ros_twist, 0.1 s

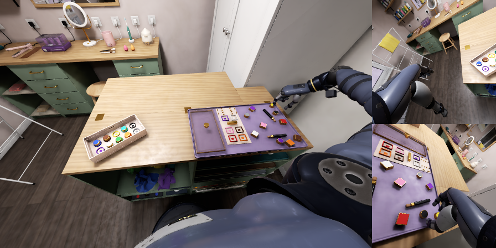R 393 -682 66, 0 0 -100, 76 65 0, 23, tips 15 20 124, 15 73 125, 6 43 74, -10 40 66, -22 39 60. L 381 421 309, 0 0 -100, -97 -26 0, 96, tips 15 12 123, 21 -106 124, 4 -106 125, -13 -107 122, -28 -104 102. Camera 120 -28 533, 58 -23 -78, -37 -93 0

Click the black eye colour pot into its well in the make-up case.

right_twist: {linear: {x: -0.012, y: 0.010, z: -0.046}, angular: {x: 0.00, y: 0.00, z: -0.39}}
right_gripper: {position: 0.023}
right_thumb: {thumb_x: 0.000, thumb_y: 0.000, thumb_z: 0.000}
right_index: {index_x: 0.000, index_y: 0.000, index_z: 0.000}
right_middle: {middle_x: 0.000, middle_y: 0.000, middle_z: 0.000}
right_ring: {ring_x: 0.000, ring_y: 0.000, ring_z: 0.000}
right_little: {little_x: 0.000, little_y: 0.000, little_z: 0.000}
left_twist: {linear: {x: 0.000, y: 0.000, z: 0.000}, angular: {x: 0.00, y: 0.00, z: 0.00}}
left_gripper: {position: 0.096}
left_thumb: {thumb_x: 0.000, thumb_y: 0.000, thumb_z: 0.000}
left_index: {index_x: 0.000, index_y: 0.000, index_z: 0.000}
left_middle: {middle_x: 0.000, middle_y: 0.000, middle_z: 0.000}
left_ring: {ring_x: 0.000, ring_y: 0.000, ring_z: 0.000}
left_little: {little_x: 0.000, little_y: 0.000, little_z: 0.000}
